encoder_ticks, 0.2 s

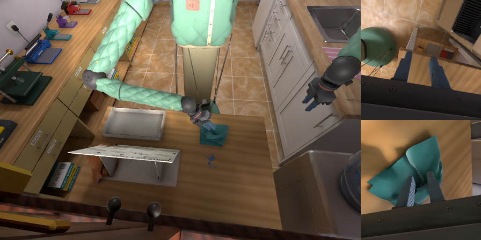R joints 53 36 -91 118 42 -42 104, 557 98 42, 18 66 -73, 19 71 68, 24. L joints 25 92 -40 129 82 -77 -50, 507 515 228, 0 0 -100, 100 3 0, 33. Torso joints 821. Base. Camera 1025 19 868, -52 -10 -85, -11 99 -5
2648,2458,1009,3390,2531,1570,3229,24,2330,3098,1591,3513,2977,1177,1485,33,821,0,0,2048

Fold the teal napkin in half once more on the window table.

2697,2446,963,3362,2638,1612,3112,24,2330,3099,1591,3513,2978,1177,1485,33,820,0,0,2048
